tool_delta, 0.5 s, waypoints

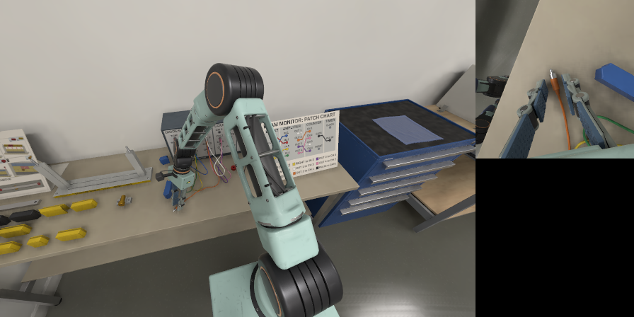R -265 676 379, -25 93 -28, -76 -1 65, 28. Base. Head -14 46. Camera 706, 0 72 70, 100 0 0

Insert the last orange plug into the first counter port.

R497500507500500500472 B500500500 E500500
